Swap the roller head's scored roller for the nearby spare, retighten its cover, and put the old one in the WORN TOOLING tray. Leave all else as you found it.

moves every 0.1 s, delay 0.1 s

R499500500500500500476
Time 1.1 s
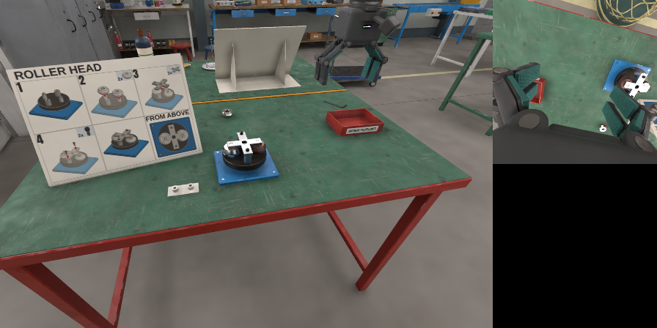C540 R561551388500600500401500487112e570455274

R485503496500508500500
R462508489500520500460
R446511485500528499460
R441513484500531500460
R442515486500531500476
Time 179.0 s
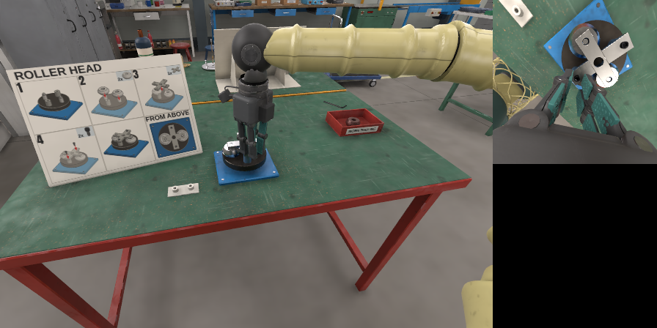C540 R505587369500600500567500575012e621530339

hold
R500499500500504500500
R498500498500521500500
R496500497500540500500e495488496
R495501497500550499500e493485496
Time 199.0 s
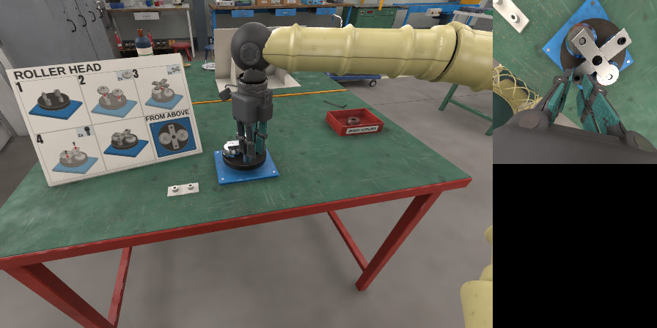C540 R504586369500600500570500572019e621531339

hold
R499500500
hold
R500500500500500500481
hold
hold
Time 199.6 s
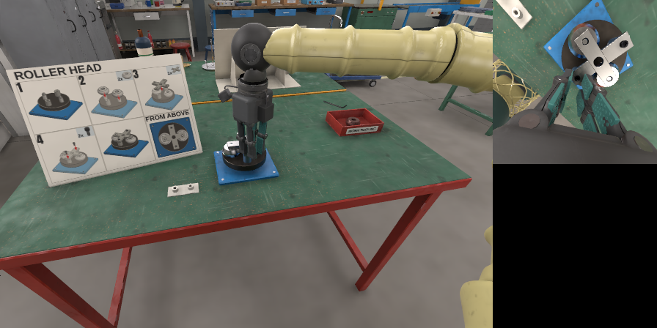C540 R505586369500600500568500573016e621532340

hold
R500500500500501500500
R498500499500515500500
R496500497500535500500e495488497
R494500497500548500500e494485496
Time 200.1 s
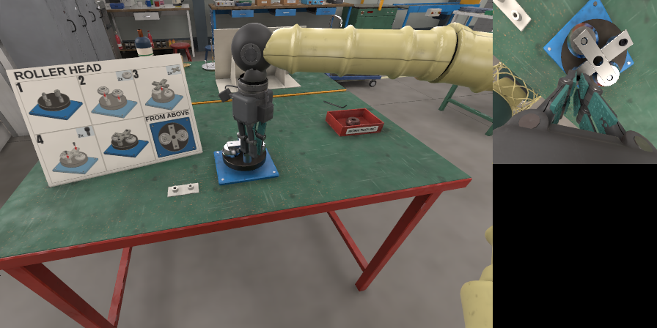C540 R504586368500600500575500567008e621530339

R493499498500552500500e492482495
R493499499500551500500e491481495
R493499500500552500500e491481495
R493500501500552500500e491481495
R494500503500552500500e490481494
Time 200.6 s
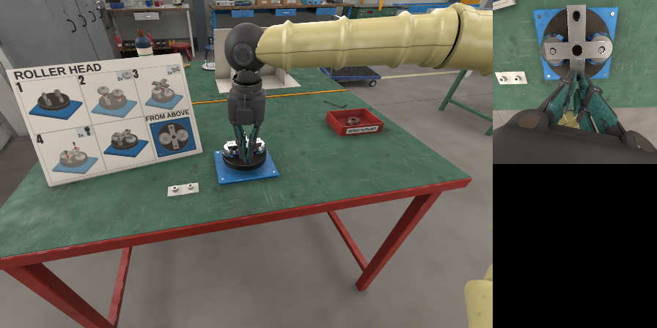C540 R501586368500600500598500478008e617521337

R494500504500553500500e490481494
R495500505500553500500e490480493
R496500506500554500500e489479492
R497500506501554500500e490480491
R499500507501555499500e489479490
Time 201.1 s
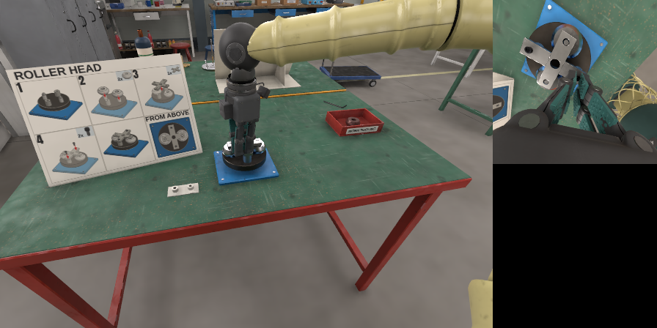C540 R498586370500600499534499406008e611510333

R501500507500555499500e489478489
R502500507500556500500e490476486
R504500506501556500500e489475485
R505500505501557499500e488475484
R506500504500557499500e486475483
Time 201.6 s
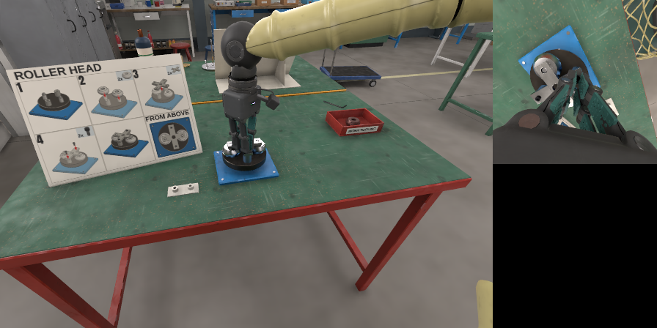C540 R499587374499600500434499425008e606498327

R506500503500557499500e485474481
R506500501500557499500e483472479
R507500500500557499500e481471477
R506499498500558499500e477470476
R506499497500557498500e474470474
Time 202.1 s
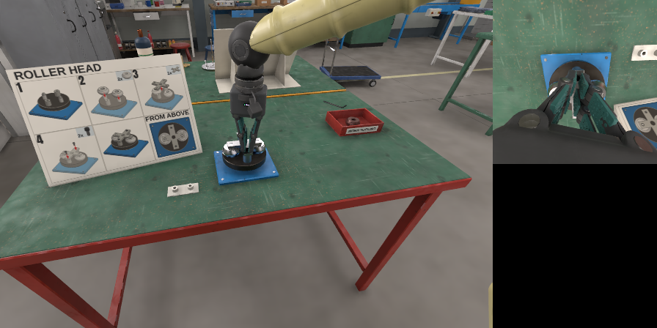C540 R503586375499600500403499524008e598484316

R504499496500556499500e470470473
R504499495500557499500e466471472
R502499496500542499500e473478478
R500499498500519499500
R500499500
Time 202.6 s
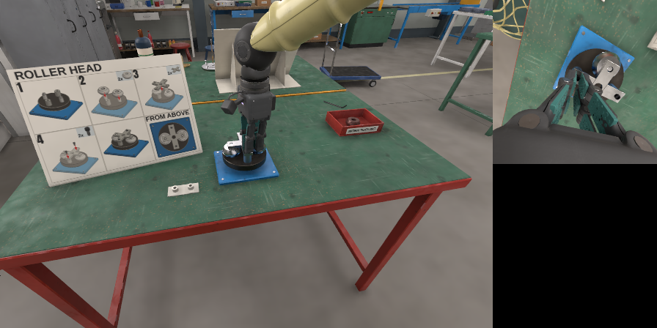C540 R505586373500600500468500595008e584469303

hold
R500499501500499500515
R500499501500499500511
hold
hold
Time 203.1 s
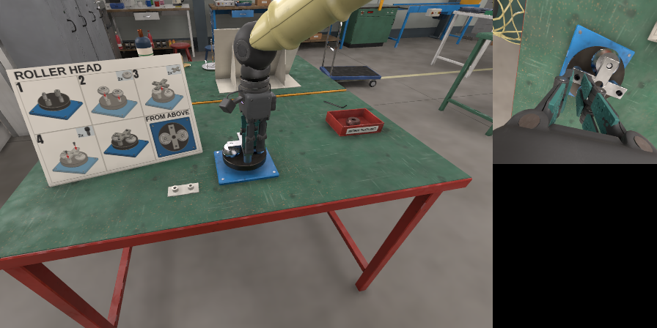C540 R505586373500600500471500596019e583469302

hold
R498500501500485500500
R497500504500461500500e524519520
R496501505500447500500e532528528
R495501505500444500500e529530528
